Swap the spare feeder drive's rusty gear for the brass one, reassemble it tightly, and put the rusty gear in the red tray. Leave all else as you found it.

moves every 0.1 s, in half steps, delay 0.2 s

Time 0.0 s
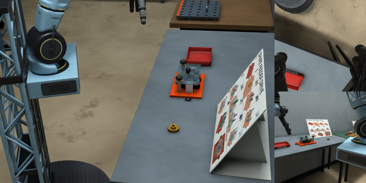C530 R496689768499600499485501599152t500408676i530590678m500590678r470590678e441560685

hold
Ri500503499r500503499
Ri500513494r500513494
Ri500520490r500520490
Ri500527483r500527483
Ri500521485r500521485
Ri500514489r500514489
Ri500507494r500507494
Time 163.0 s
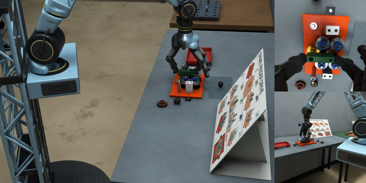C530 R541718668500600499598499478061t500457676i530595676m500541678r470594676e460566655

R500512500
hold
hold
R500502500t500509499m500485498
Rt500499500m500499500
Rm500501500
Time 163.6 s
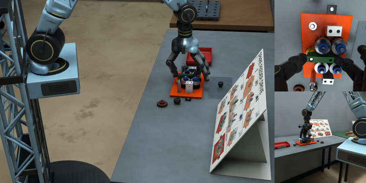C530 R541722668501600499598499479061t500457676i530595676m500541678r470594676e463567655

hold
Rt500499500
R500500500m500501500
R500496500t500495500i500502499m500504500r500502499
R500492500t500494500i500515492m500505500r500515492
R500482500t500496500i500517491r500520489
R502470500500498500500i500516490m500501500r500520488
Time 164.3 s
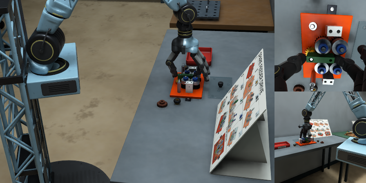C530 R541722668501600499598499479066t500455676i530595676m500544678r470594676e463567655

R514456496500488500500i500515489r500515489
R529450493500472500500i500513490r500510492
R547462489500448500500
R561478487500426502500i500505496r500505496
R563492486500416502500r500503497
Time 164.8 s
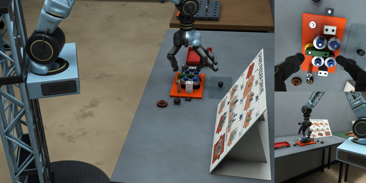C530 R544713667501600499599499488074t500450676i530620661m500548678r470619662e459565654

R561498487500412500500
R557502489500410500500r500503497
R559508487500410500500e547538448
R563512486500410500500
R568516483500416500500
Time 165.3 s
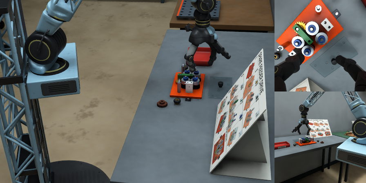C530 R560710664500600500579500561074t500450676i530625657m500548678r470622660e469572644

R569520487500428500500
R555522489500454500500
R535518493500478498500
R516510496
hold
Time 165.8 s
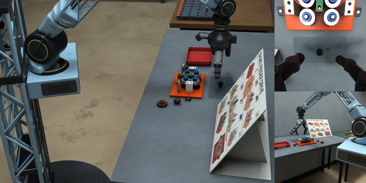C530 R577715660498600501523500597074t500450676i530625657m500548678r470622659e483585632

hold
hold
hold
R500504500t500502500m500498500r500503498
R498508500t500505500m500495500
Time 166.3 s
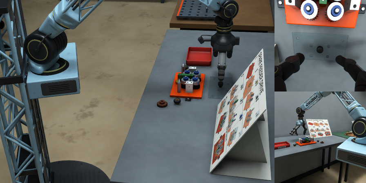C530 R579716660500600500520500598074t500450676i530625657m500548678r470622659e484586632

R498512500t500509500m500492500
R500514500t500511500m500490500
R500514500t500512500m500489500
R500512500t500512500m500488500
R498512500t500505499i500499501m500494499r500499501
